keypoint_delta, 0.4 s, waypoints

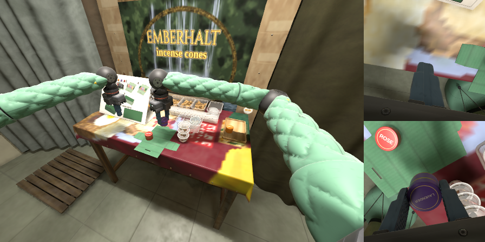R -95 374 546, 1 100 -1, 65 0 76, 42. L -354 382 619, 1 100 0, 92 0 -38, 0. Camera 510, 0 57 82, 100 0 0

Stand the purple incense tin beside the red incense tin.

R453558487507499505492499497 L500500500500499499500499499
